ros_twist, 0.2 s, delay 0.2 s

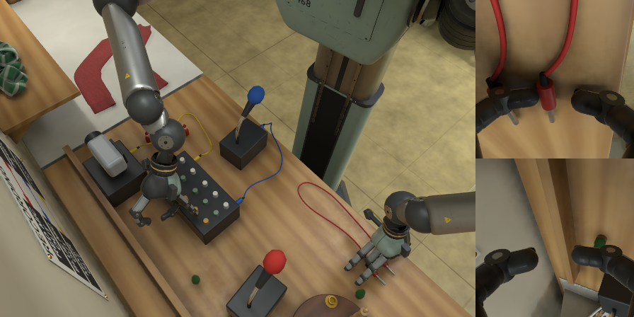R 593 -118 157, 53 15 -83, -83 28 -48, 27, tips 0 -23 129, 23 103 129, 0 21 131, -23 103 129. L 258 378 5, 11 21 -97, -90 44 -1, 26, tips 0 23 129, 23 -103 129, 0 -20 130, -23 -103 129. Base. Camera 737 265 1004, -41 -34 -85, -63 78 -1

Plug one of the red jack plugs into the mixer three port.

right_twist: {linear: {x: 0.000, y: 0.000, z: 0.000}, angular: {x: 0.00, y: 0.00, z: 0.00}}
right_gripper: {position: 0.027}
right_thumb: {thumb_x: 0.000, thumb_y: 0.000, thumb_z: 0.000}
right_index: {index_x: 0.000, index_y: 0.000, index_z: 0.000}
right_middle: {middle_x: 0.000, middle_y: 0.000, middle_z: 0.000}
right_ring: {ring_x: 0.000, ring_y: 0.000, ring_z: 0.000}
left_twist: {linear: {x: 0.000, y: 0.000, z: 0.000}, angular: {x: 0.00, y: 0.00, z: 0.00}}
left_gripper: {position: 0.025}
left_thumb: {thumb_x: 0.000, thumb_y: -0.010, thumb_z: -0.001}
left_index: {index_x: 0.000, index_y: 0.000, index_z: 0.000}
left_middle: {middle_x: 0.000, middle_y: 0.008, middle_z: -0.001}
left_ring: {ring_x: 0.000, ring_y: 0.000, ring_z: 0.000}
cmd_vel: {linear: {x: 0.000, y: 0.000}, angular: {z: 0.00}}
